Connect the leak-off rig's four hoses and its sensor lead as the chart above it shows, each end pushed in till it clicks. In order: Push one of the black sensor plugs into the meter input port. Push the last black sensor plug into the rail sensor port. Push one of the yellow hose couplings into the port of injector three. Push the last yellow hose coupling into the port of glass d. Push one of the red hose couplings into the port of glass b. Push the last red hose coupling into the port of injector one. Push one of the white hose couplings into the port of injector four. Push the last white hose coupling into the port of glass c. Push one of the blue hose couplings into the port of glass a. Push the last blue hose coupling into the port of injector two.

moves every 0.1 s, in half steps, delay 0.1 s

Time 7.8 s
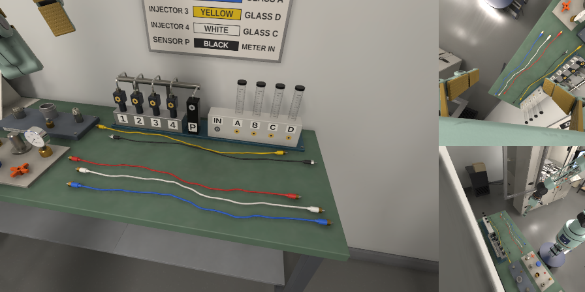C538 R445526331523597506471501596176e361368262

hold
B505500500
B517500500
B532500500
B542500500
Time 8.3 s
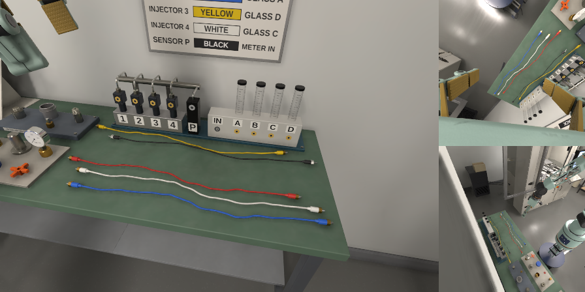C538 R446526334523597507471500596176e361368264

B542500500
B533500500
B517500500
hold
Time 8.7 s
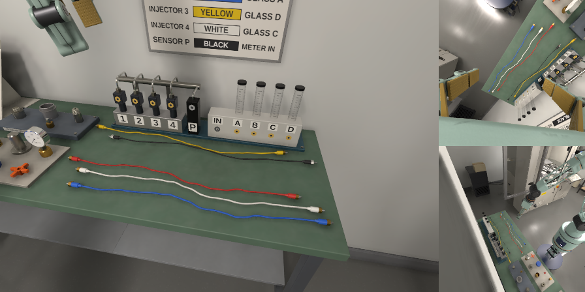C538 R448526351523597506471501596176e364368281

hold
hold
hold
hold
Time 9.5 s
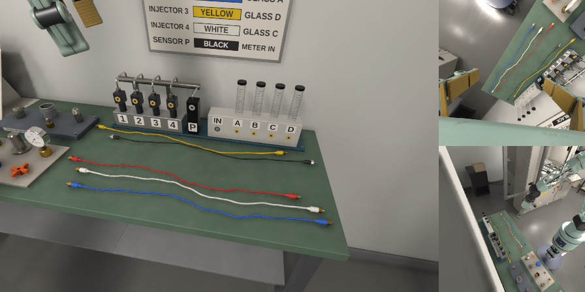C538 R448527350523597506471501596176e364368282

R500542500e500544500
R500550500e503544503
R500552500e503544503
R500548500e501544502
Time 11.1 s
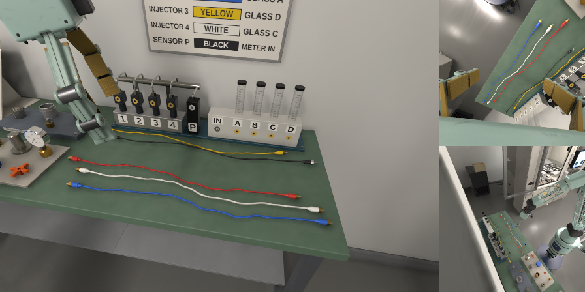C538 R448563350523597506471501596176e365403282

hold
hold
hold
hold
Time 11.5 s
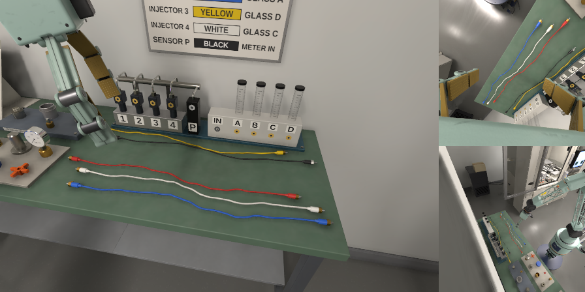C538 R448563350523597506471501596176e364405282

R516502502502508501460
R536502506504518501460
R557502510506526502460
R569502513508532500460
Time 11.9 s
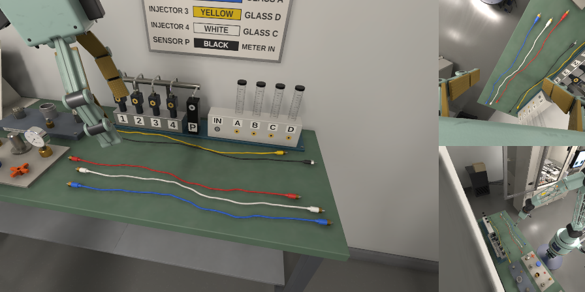C538 R453563351523597506479499598167e366406283

R573502512510536501460
R573502512511536499460
R573502512509536498460
R571504513509536498460
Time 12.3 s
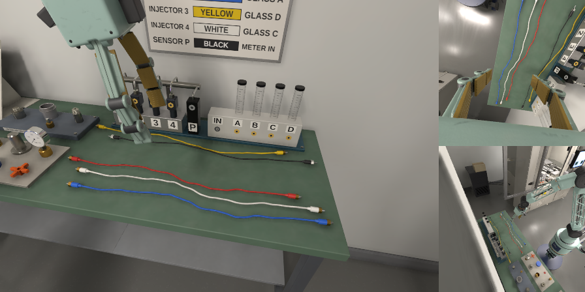C538 R468564354523597506505492600110e376410287

R571504513509538496460
R570504511511538497460
R569504513511536497460
R570506511511536499467
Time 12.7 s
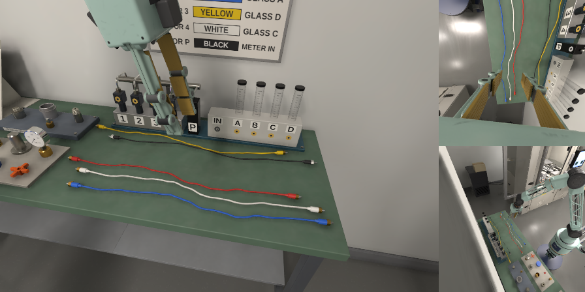C538 R483564356524597506532486594052e385415291

R565506512511536499500
R563506511511536497500
R563508511511536497500
R561506511511536497500
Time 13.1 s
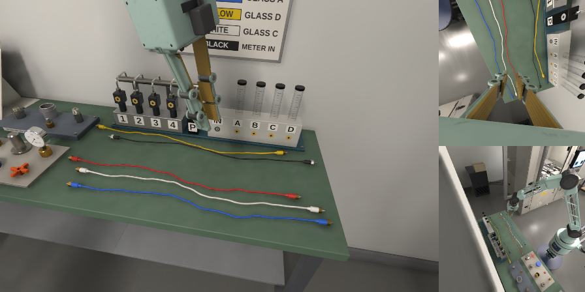C538 R497566359524597507556480580027e395420294

R561508511511536497500
R557508510511536499500
R557508510511536499500
R557510510511536499500
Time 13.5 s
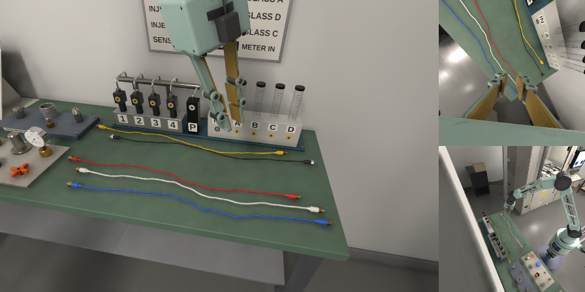C538 R510567361525597507576476561027e403425297

R555510511511536497500
R555512511511536497500
R552510508511536499500
R552510508511536499500
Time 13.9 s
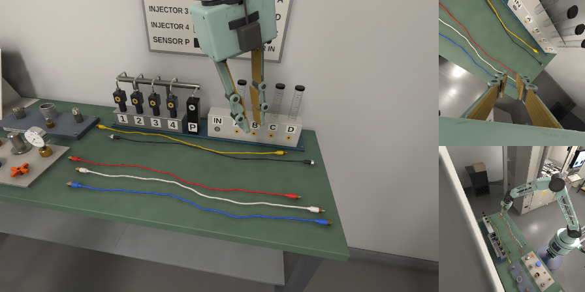C538 R521569363527596507589473536027e411431300

R552512508513536497500
R549514510513536497500
R547512509513536499500
R547512509511536499500
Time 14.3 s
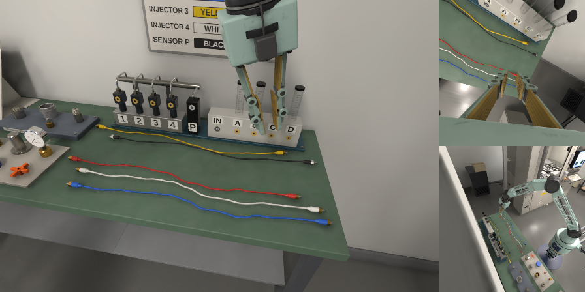C538 R532572365528596507596472509027e418437302

R547514509511536499500
R543516508513536499500
R542516507513536497500
R542516505513536497500
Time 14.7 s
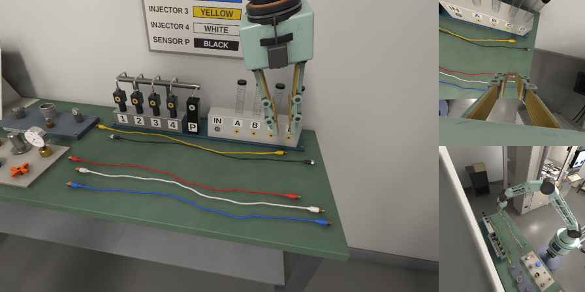C538 R542575367528596507594474480027e425444305

R542516507513536499500
R540516507513536499500
R538516506511536499500
R536516506511536499500
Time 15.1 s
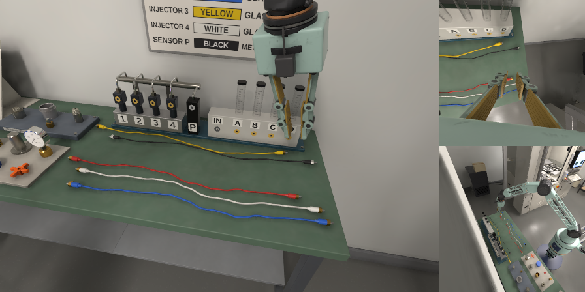C538 R550578368530595508586477454027e431450306

R535518508513536499500
R535520508513534499500
R534518505513534499500
R534520505513536499500
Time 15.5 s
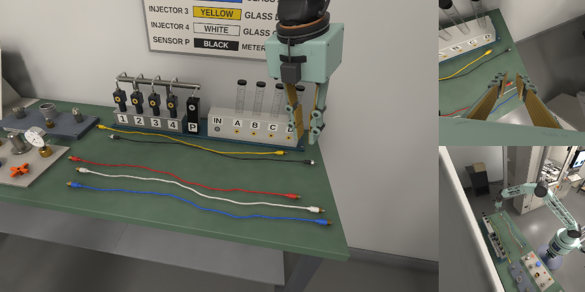C538 R558582369530595507570483431027e436457308

R529520506513536497500
R529520506513536497500
R528520504513536499500
R526520503513536499500
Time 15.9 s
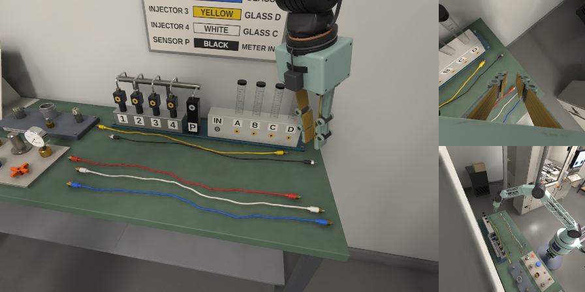C538 R564586371532594507549490413027e441462310

R526524505513534499500
R526522505513534499500
R522522502513532499500
R518520503513530499500
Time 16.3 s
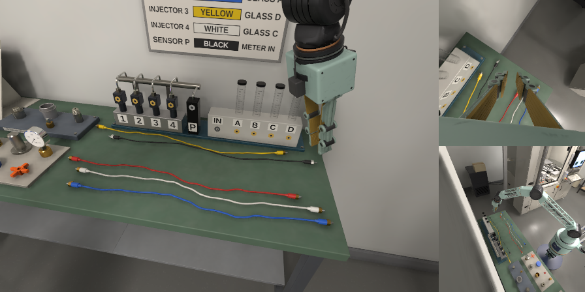C538 R569591372533594507525499403027e445468311

R514512502509522498500
R510508503506514500500
R504506501
hold
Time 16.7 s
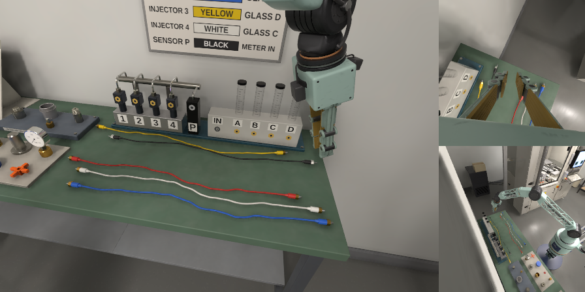C538 R572593372534594508511505401027e447472312

hold
hold
R502512515500506500500
R505526535500512500500
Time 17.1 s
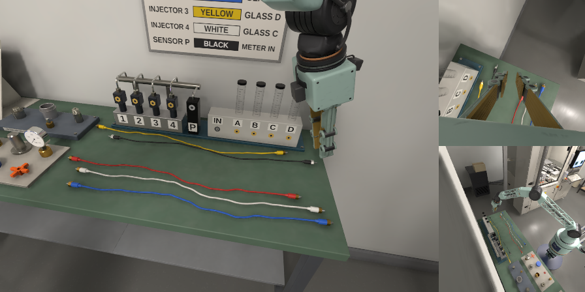C538 R572594372534594508510505401027e447471312

R509544557500518500500
R512552568501522498500
R511558572499522498500
R511564565499520498500
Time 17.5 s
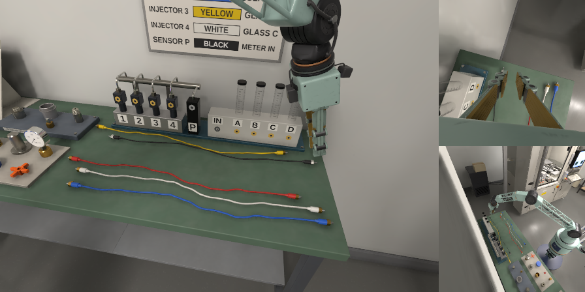C538 R574603384534594504497505400027e450483320

R508564548501514496500
R507564529501508496500
R503552513
R500546506
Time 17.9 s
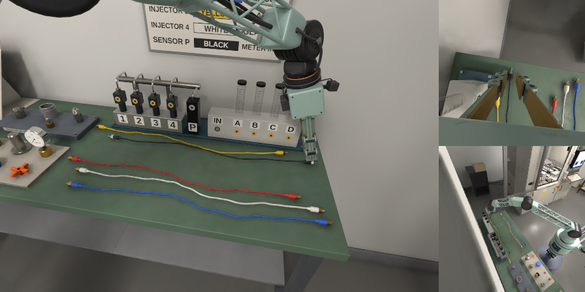C538 R575616393534594499487504401027e453499330

R499532502
R500524500502500499500
R500514500
hold
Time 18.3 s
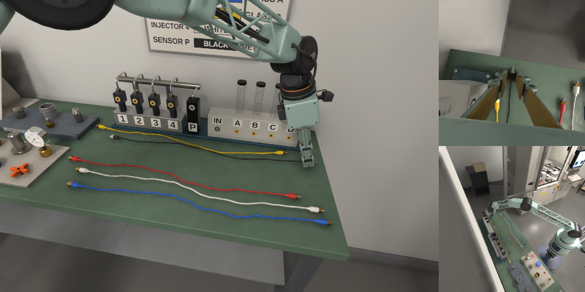C538 R575622393535594500487505401026e454503331

hold
R500504500500500500474
hold
hold
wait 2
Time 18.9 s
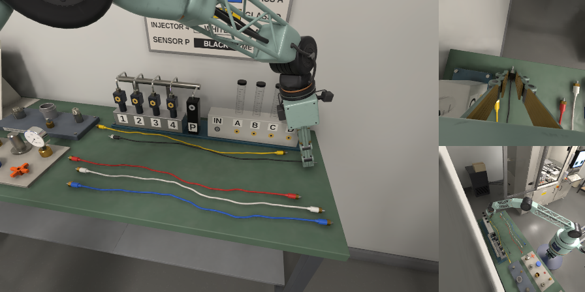C538 R575622393536593500487505401018e453502331

hold
hold
hold
R499480496500494500500
R493458490500486500500
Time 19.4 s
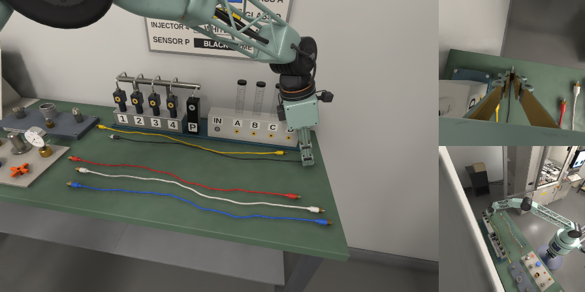C538 R575622393536593500487505401012e453502331

R473442484499476502500
R455448481499468502500
R444458478499464504500
R439462479499464504500
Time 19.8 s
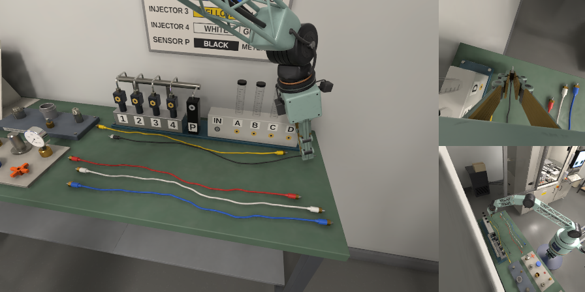C538 R570613390536593506503505400012e449488326

R439466481496462505500
R437468480496462505500
R436472484498464506500
R434478490498464506500
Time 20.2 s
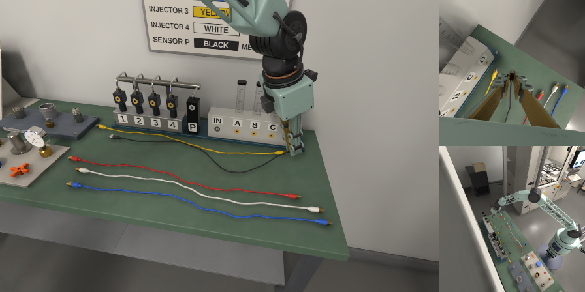C538 R557606386534593514531503405012e441470319

R430484497496462505500
R427488502497462503500
R423494510499462504500
R420502513499462504500
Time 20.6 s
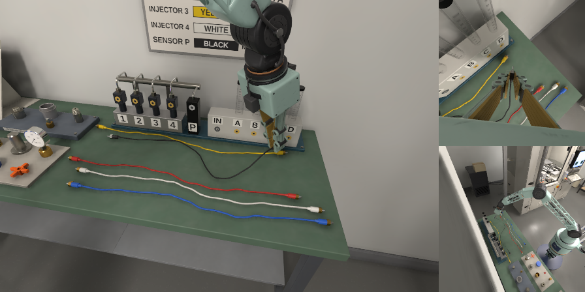C538 R543602385529593521555502416012e434458314

R418506519499462504500
R415508522499462504500
R416510525499462504500
R414510524499462504500
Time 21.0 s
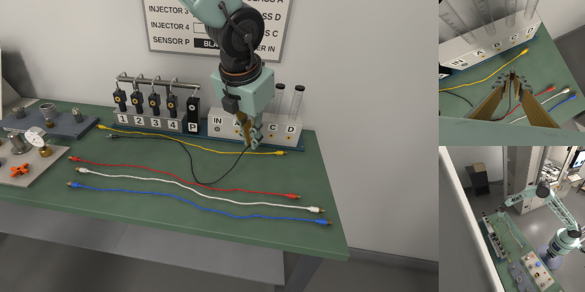C538 R525603389523593527575500434012e428451313

R414510524499462504500
R416510526499460504500
R424514533499460504500
R437522541499462504500
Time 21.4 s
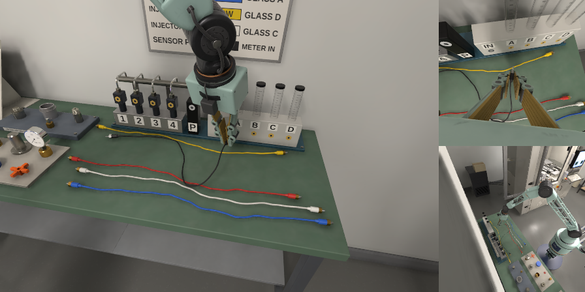C538 R507604393516594532590499457012e423447315

R464530556499468504500
R490534566499472502500
R504526561501482502500
R507514543
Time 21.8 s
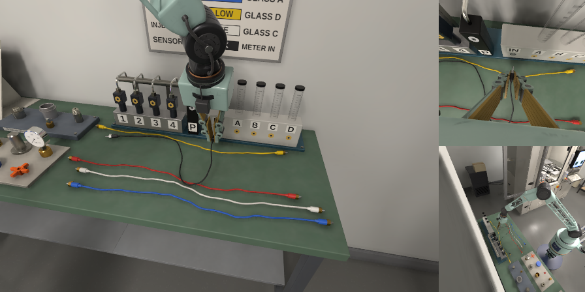C538 R499610404507594532598499480012e423452321

R504500522504498499500
hold
hold
hold
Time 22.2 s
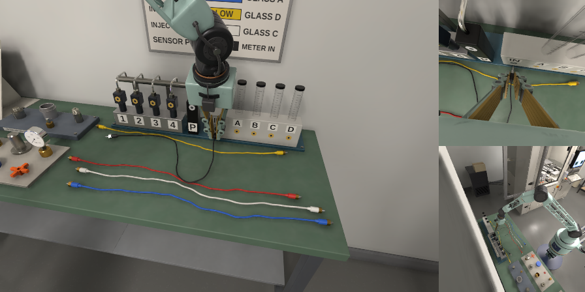C538 R500612410505594533599500484012e425456325

hold
R499500502
hold
hold
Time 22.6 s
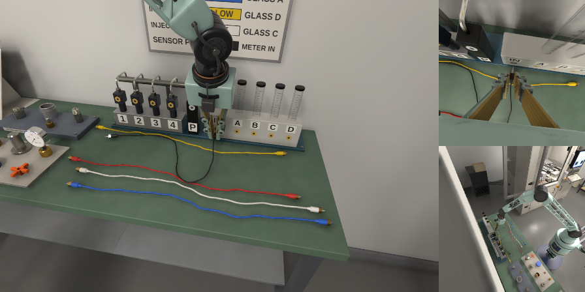C538 R500611410505594534599500484012e425456324

hold
R501500504
R502498509
R502498509498498499500
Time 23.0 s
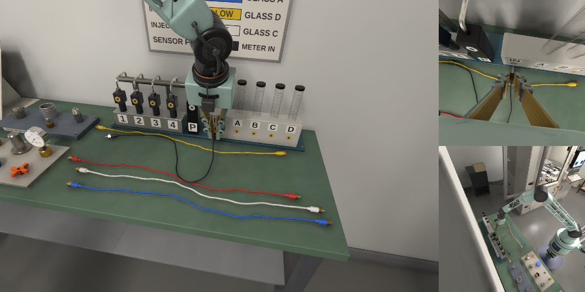C538 R500612410505594534599500484012e425456325

R500500508
R503500513
R503500518
R503500519
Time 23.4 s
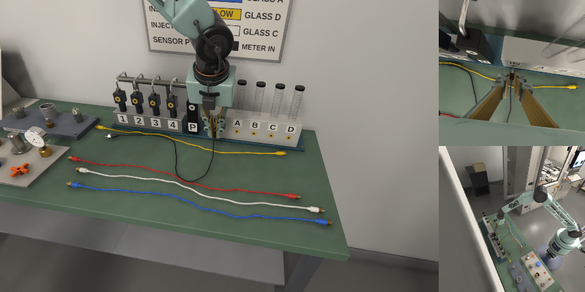C538 R500611412505594533599500485012e425457326

R503500519
R502500515
R502500515
R503500518
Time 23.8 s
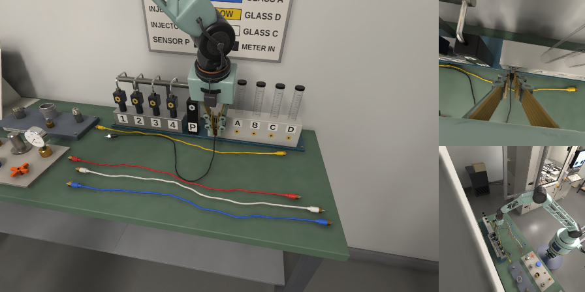C538 R501611415505595532599500485012e425459328

R502502515504500499500
R501500511
hold
R501500504
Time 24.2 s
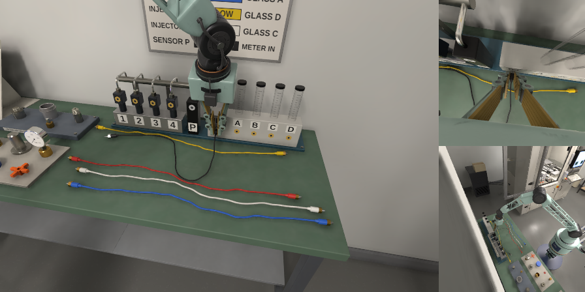C538 R501611416505594533599500485012e425459328

R500500500
R498500499
hold
hold
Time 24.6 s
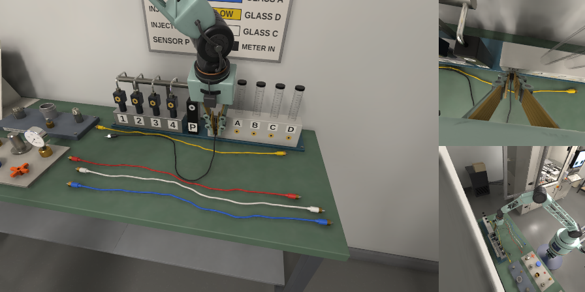C538 R501611416506594535599499485012e425458327

R499502502502500499500
hold
hold
R500500500
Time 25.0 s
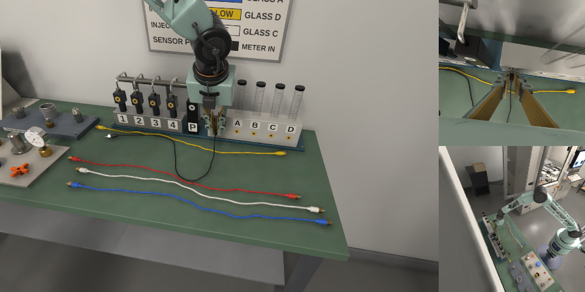C538 R501612415507593537599499484012e425458327

hold
hold
hold
R500500500500500500500
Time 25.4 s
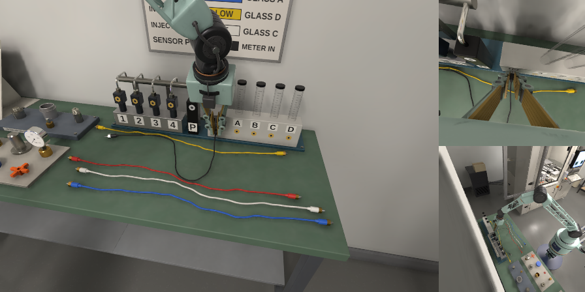C538 R501611416507593536599499484012e425458327

hold
hold
hold
hold
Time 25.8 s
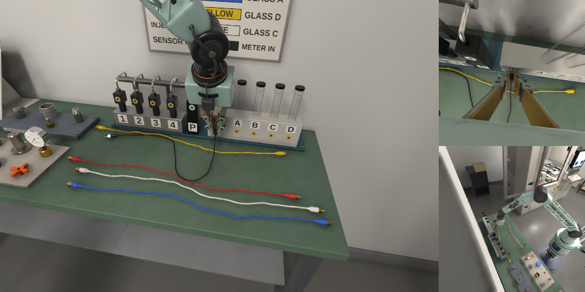C538 R501612415508592538599498484012e425457326

R499502502
hold
hold
R500500500496500501514
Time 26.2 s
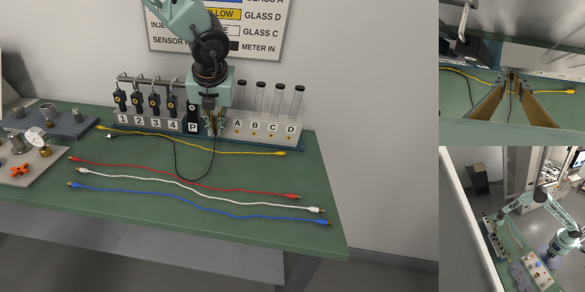C538 R501611415508592538599498484012e425457326

hold
hold
hold
R502500501
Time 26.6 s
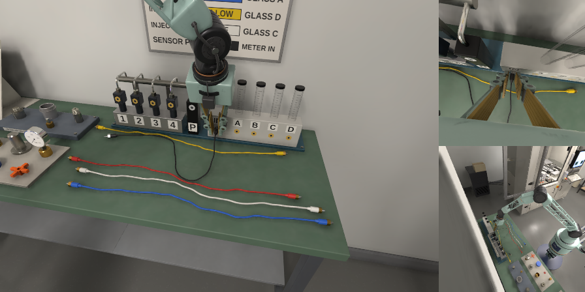C538 R501612416507593535599498484026e424458327

hold
hold
hold
R498478493495496503500
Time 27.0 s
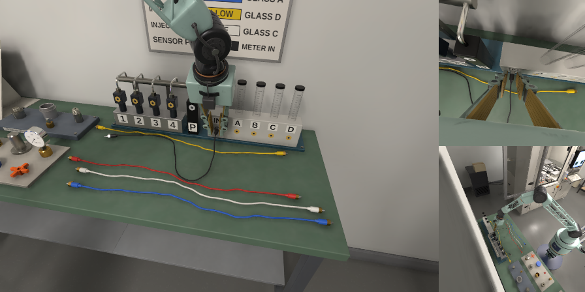C538 R501612416507593536599498484026e425458327

R491456489495490505500
R470448488496480501500
R448462492498470499500
R432478500500464500500
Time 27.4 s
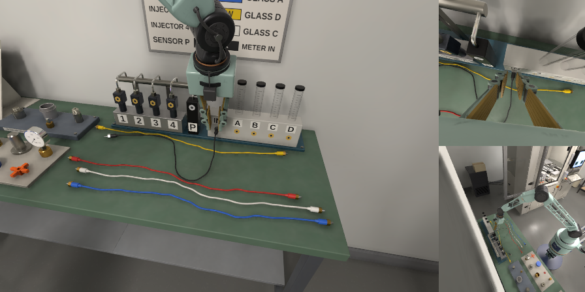C538 R498604414504594534600499492026e422454325

R429486503500462500500
R426492504498462499500
R426494504500462500500
R426494504499462502500
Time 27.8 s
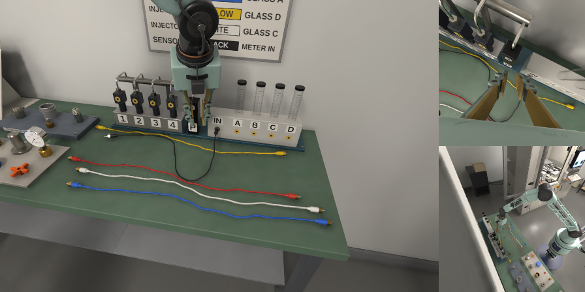C538 R484601414497594534598497518026e416448324

R427494502499464502500
R426496504499464502500
R426496504499462502500
R428496505499462502500
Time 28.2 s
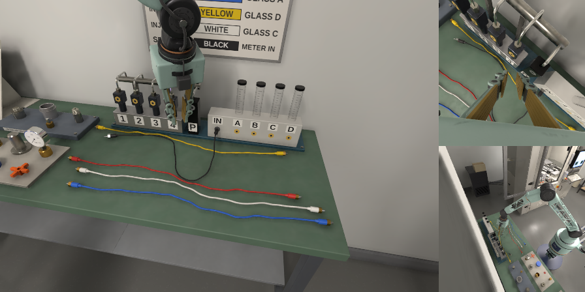C538 R468600415489594532590496543026e411445325

R428496505499462502500
R428496505502462501500
R429498503502462501500
R427498502499462502500
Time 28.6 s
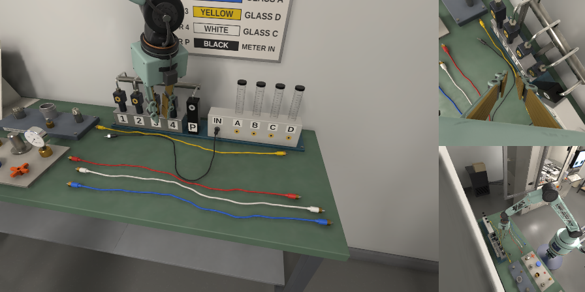C538 R453599416482594529575494566026e406442327

R426498504499464502500
R426504504499464502500
R424508504501462502500
R422516505501462502500
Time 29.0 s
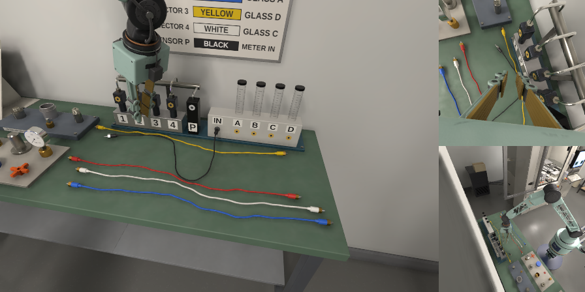C538 R437599416476594523554493584026e400441330

R420520503501464502500
R422526503500466500500
R429526503500470500500
R445522503501478502500
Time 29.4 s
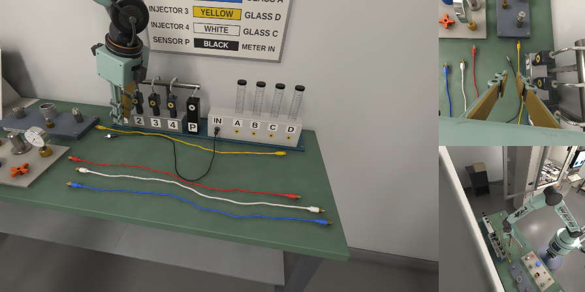C538 R421603417471594517530492595026e394441335

R465516501501486502500
R484508500499492502500
hold
R502500501499500502500
